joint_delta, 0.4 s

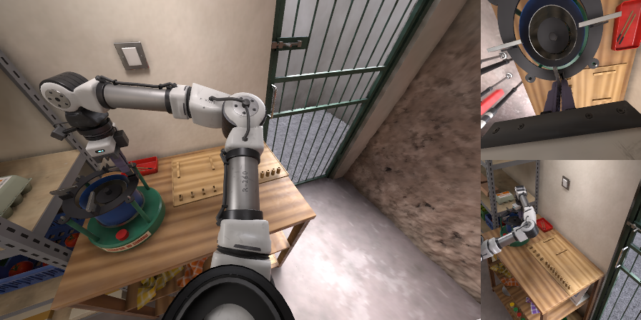R joints 18 112 -80 98 113 -96 -21, 646 277 269, 1 -1 -100, 97 24 1, 5. Torso joints 620. Base. Camera 252 -13 617, 72 -12 -68, -16 -99 0

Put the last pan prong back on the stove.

R499497498500497502498495 B500500500
